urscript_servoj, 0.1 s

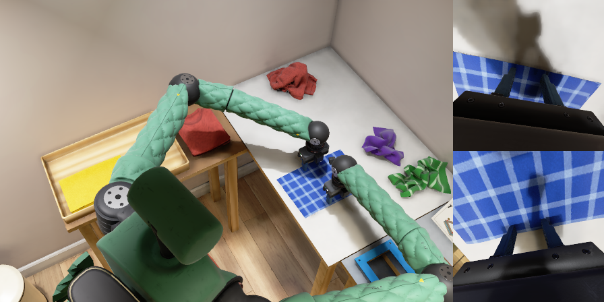R joints 78 36 -97 102 77 -78 -2, 749 -92 15, 0 0 -100, 94 -34 0, 49. L joints 82 30 -101 93 -98 75 -46, 805 67 17, 0 0 -100, 94 -35 0, 49. Torso joints 688. Base. Camera -155 -438 1620, 40 41 -82, 68 -74 -4
servoj([1.3696, 0.6244, -1.6989, 1.7764, 1.3421, -1.3617, -0.0394]) # right
rq_move(141) # right
servoj([1.4374, 0.5298, -1.7676, 1.6180, -1.7117, 1.3082, -0.8043]) # left
rq_move(141) # left
set_torso([0.688])
set_base([0.000, 0.000, 0.0000])

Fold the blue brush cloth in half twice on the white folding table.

servoj([1.3668, 0.6247, -1.6997, 1.7744, 1.3397, -1.3593, -0.0409]) # right
servoj([1.4337, 0.5292, -1.7687, 1.6139, -1.7142, 1.3048, -0.8067]) # left
